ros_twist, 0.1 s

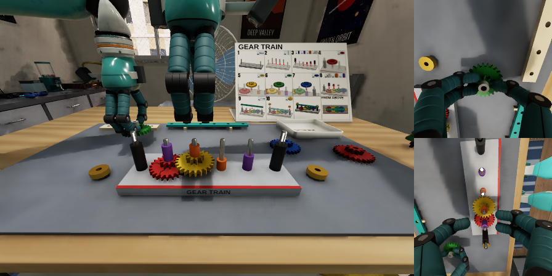R 381 14 112, 0 0 -100, -100 0 0, 40, tips 0 -29 129, 12 27 131, -12 28 131. L 491 168 46, 0 0 -100, 100 0 0, 20, tips 0 22 129, 12 -13 131, -12 -15 130. Base. Head 0 26. Camera 191 1 169, 90 0 -44, 0 -100 0

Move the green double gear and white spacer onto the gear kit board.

right_twist: {linear: {x: 0.000, y: 0.000, z: 0.000}, angular: {x: 0.00, y: 0.00, z: 0.00}}
right_gripper: {position: 0.040}
right_thumb: {thumb_x: 0.000, thumb_y: 0.000, thumb_z: 0.000}
right_index: {index_x: 0.000, index_y: 0.000, index_z: 0.000}
right_middle: {middle_x: 0.000, middle_y: 0.000, middle_z: 0.000}
left_twist: {linear: {x: 0.004, y: 0.003, z: -0.010}, angular: {x: 0.00, y: 0.00, z: 0.00}}
left_gripper: {position: 0.005}
left_thumb: {thumb_x: 0.000, thumb_y: 0.000, thumb_z: 0.000}
left_index: {index_x: 0.000, index_y: 0.000, index_z: 0.000}
left_middle: {middle_x: 0.000, middle_y: 0.000, middle_z: 0.000}
cmd_vel: {linear: {x: 0.000, y: 0.000}, angular: {z: 0.00}}
head: {pan: 0.00, tilt: 0.00}
